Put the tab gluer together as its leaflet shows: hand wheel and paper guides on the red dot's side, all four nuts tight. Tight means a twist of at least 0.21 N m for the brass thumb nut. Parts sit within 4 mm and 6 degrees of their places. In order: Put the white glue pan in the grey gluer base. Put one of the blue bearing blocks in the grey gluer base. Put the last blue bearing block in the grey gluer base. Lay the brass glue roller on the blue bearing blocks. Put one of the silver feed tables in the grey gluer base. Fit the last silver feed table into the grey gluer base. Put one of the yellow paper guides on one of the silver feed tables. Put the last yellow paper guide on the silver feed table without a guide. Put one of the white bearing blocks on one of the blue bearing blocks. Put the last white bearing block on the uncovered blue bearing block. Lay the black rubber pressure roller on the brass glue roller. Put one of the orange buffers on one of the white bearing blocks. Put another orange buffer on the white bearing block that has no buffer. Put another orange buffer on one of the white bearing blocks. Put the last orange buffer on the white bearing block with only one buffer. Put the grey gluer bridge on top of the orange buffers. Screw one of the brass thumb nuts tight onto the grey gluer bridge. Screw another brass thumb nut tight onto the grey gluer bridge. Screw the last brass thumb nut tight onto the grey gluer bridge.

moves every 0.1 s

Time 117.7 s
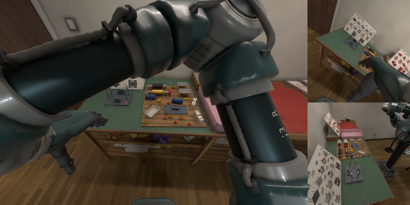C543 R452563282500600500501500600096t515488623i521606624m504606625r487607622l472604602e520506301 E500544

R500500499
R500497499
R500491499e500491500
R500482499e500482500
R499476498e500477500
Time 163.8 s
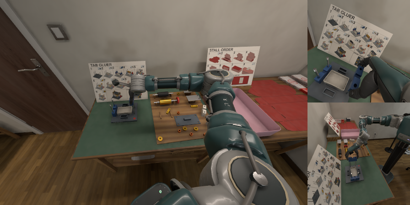C546 R462616371474597499492499600075t515502625i524592625m506592625r490543556l478541551e558561334 E470547

R500506499t500518500m500491500
Rt500516500i499493501m500492500
Rt501514500m500493500
Ri499494501
Rt501513500
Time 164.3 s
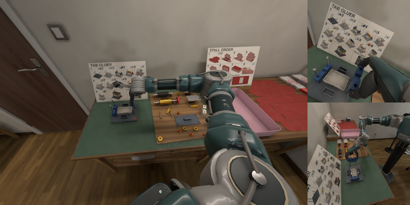C546 R462618371474597499492499600075t515502625i524592626m506592626r490543556l478541551e558561334 E470547

Rt501514500
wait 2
Rt500513500
Rt500512500i500494500m500494499
hold
R500499499t500511501
Rt500510501i500496501m500496500
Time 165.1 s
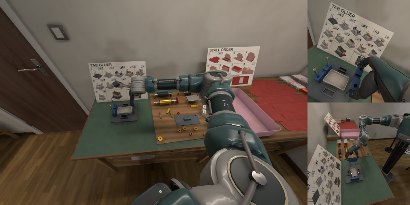C546 R462618371474597499492499600076t515502624i524592625m506592625r490543556l478541551e558561334 E470547

Rt500508500i500497500
Rt500509500
R500500499t500513501i500494501m500494500
R501503499500500506500t500512501i500495501
R502507499499499512500t500509501i500496501m500496500
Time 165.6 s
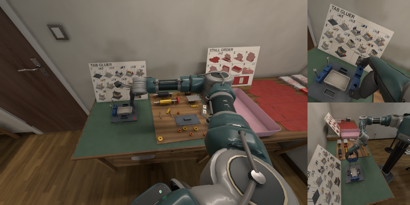C546 R462619371469595499492499600076t515501625i524592626m506592625r490543556l478541551e559562333 E470547

R504511499498500515500t501511500i500496500m499495500
R503512499499500515500t501516500i499493500m499493499
R502514499499500515500t501517500e516510491
R502516499499500513500t501515501m500493500e513509492
R501519499499500506500t501513501i500495501m500495501
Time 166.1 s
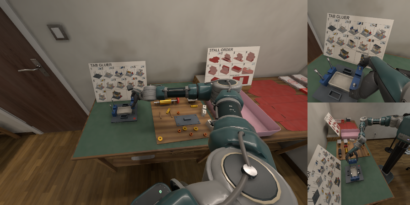C546 R462626371447585496491499600075t515502625i524592626m506592625r490543556l478541551e568568328 E470547

R500522499500500499500t501511501i500496501
R499527499501500497500t500511500m500495500
R499530499t500516500i500493500m500492499
R500525499t500520500i500491500m500491499
R500517499
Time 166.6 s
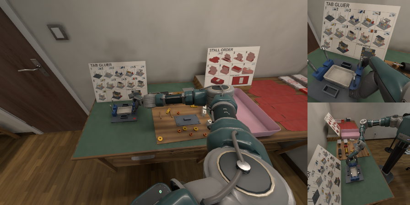C546 R462640371449586496491499600075t515502625i524592626m506592625r490543556l478541551e566574328 E470547

R500511499t500518500i500493500m500493500
R500508499t500516500i499494500m500494500
R500504499t500514500i499495500
Rt500512500m500495500
Rt500511501i500496501
Rt500509501i500497501m500496500
Rt500508500m500497500
Rt499511500m500496500
Rt500517500i500493500m500493500
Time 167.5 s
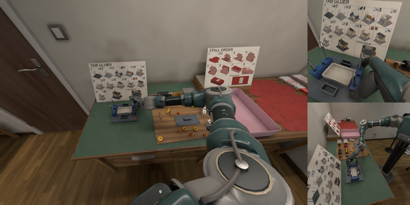C546 R463643372449586497491499600075t515501624i524592626m506592625r490543556l478541551e565576328 E470547

Rt500516501i500494500m500494500
Rt500511501i500496500m500496500
Rt500503500i500499500m500499500
Rt500499500i500501500m500501500
Rt500499500i500502501m500501500
Rt500498500m500502500
Rt500498500i500502500m500503500
Rt500494500i500505500m500506500r500499501l500499501
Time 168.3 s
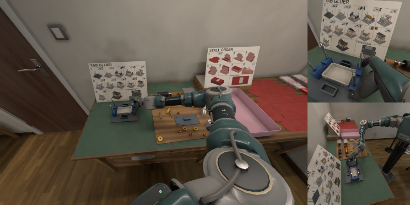C546 R463643372449586497491499600083t516497624i524595626m507595625r490543556l478541551e565576328 E470547

Rt500494500i499507499m500507500r500499502l500499504
Ri499504499r500498506l500499503
Rr500499504l501499506
R499498499r500499506l501499504
R499488499r500499505l501499504e501491502
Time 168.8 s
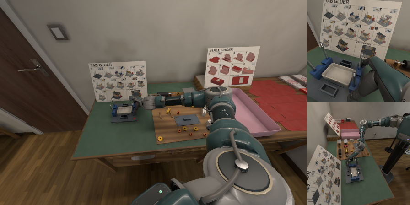C546 R462642372449586497491499600092t515492624i523597627m507601625r490541563l478539558e565576328 E470547

R499476498r500499503
R500464498r500500502
R503458499500500499500
R518460505500500495500
R534469509501499490500
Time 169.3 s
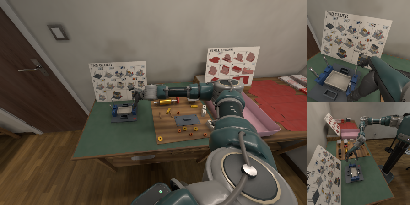C546 R465626372451587497492499600092t516492624i523597627m507601625r490540566l479539559e569567328 E470547

R546480512501499488500e525478489
R551489513501499487500e525481487
R552495514501499487500
R552498514501499487500
R553501513501499487500
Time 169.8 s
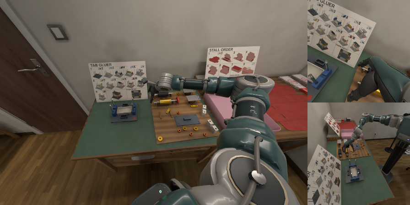C546 R492620380472596498490499599092t516492624i523597627m507601625r490540566l479539559e582559321 E470547

R552503513501499488500
R551506514501500488500
R548509514501500488500
R542512511502499489500
R534515509502499490500
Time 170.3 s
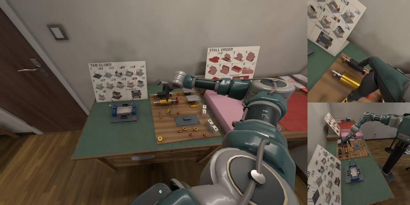C546 R519624387493600499488500599092t516492624i523597627m507601625r490540566l479539559e590557314 E470547

R521518505501500493500
R509518502500500496500
R502511500
hold
hold
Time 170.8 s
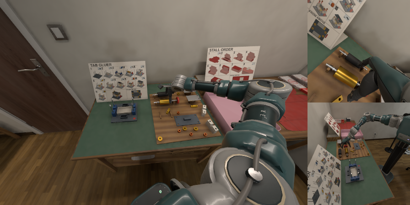C546 R526631389500600499488501599092t516492624i523597627m507601625r490540566l479539559e590559314 E470547

R500499498
hold
hold
R498502498t499503500m500497500
R496505498501500500500t499509500i501499498m500492500
R496506498501499501500t500512500i501495498m500488500e497499503
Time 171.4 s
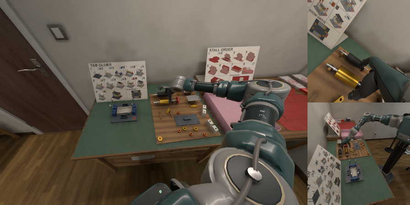C546 R525633389500600500488500599082t515499625i524595627m507596625r490540566l479539559e590559314 E470547

R496506498t500511500m500488500
R496505498t500510500i500492499m500490500
R496507498t500505500m500495500
R498509499t500504500i500494500m500497500
R499513499m500498500
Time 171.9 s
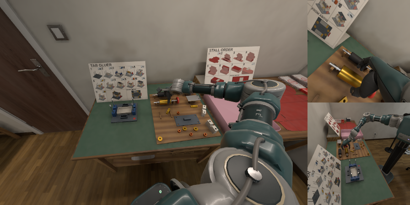C546 R523637389499600500487500599061t515509624i524586625m507584625r490540566l479539559e588560315 E470547

R500514498t500510499i499495500m500494499r500500498l500501498
R499512498t500501500i500498500m500499500r501500500l501500500
R499508499t500498500m500501500r500500501l500500501
R500507499r500500501
hold
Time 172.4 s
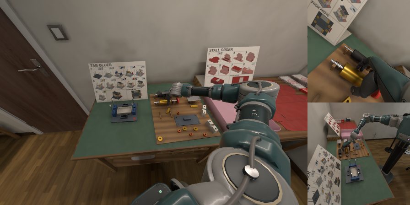C546 R524643389499600500487500599056t515511624i524583625m507582625r490540566l478539560e587562316 E470547

Rm500501500
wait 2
Rt500506500i500494500m500494500
Rt500512500i500489500m500489500
Rt500512500i500488500m500488500
Rt500507500i500493500m500493500
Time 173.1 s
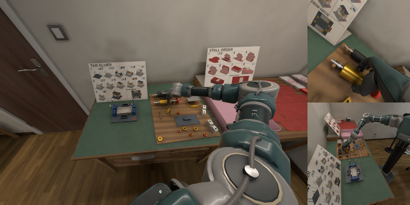C546 R524643389499600500487500599040t515519625i524574625m507575625r490540566l478539560e587562316 E470547

Rt501508498i499497499m500497498r500500499l501500499
Rt502524493i498490497m499490496r500500497l501500497
Rt504538486i498482495m499483493
Rr500500497l501500497
Rt504538486i498478495m499479493r500500497l501500497
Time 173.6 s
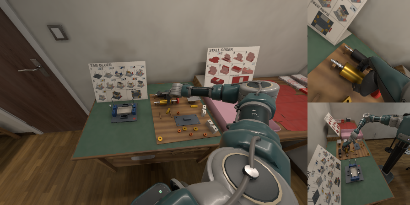C546 R524643389499600500487500599037t515522624i524574625m506574625r490540562l479539556e587562316 E470547

Rr500500497
R499494499r500500497l500500498
R500486498m500481493r500500497l500500498
R498474498t504537486i498481494l500501498
R495464497t503535488i498482495m499483494r500501498l500501498
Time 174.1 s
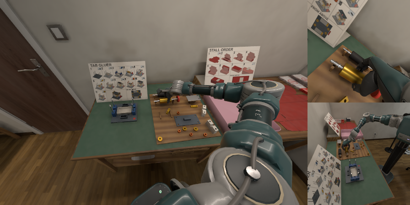C547 R523637388499600500487500599037t515521624i524573625m507573625r490540558l479540553e588560315 E470547

R484459495t503533489
R471460491t503532489i498483496m499484495l500501499
R459465488500501500500i498484496r499501499e484493515
R453471487t503531490m500485495l500501499
R450474487i499484496r500501499
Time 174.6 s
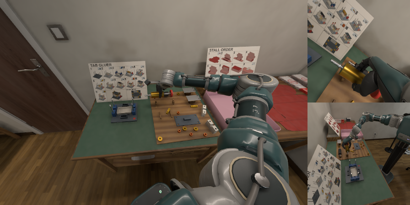C546 R505619384499600501488499599037t515521624i523573625m506573625r490541557l478541551e583557320 E470547

R449478486500501500500r500502499
R448481485
R447483485500501500500e461495522
R447484485500501499500
R447486485t503530491
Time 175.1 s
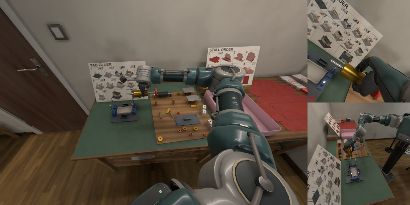C547 R480611378500600501490499599037t515521624i524573625m507573625r490543556l478541551e563555332 E470547

R446489485500501500500
R446491485e451498513
R447497485500501500500e449498510
R450506486e451502507
R463521489
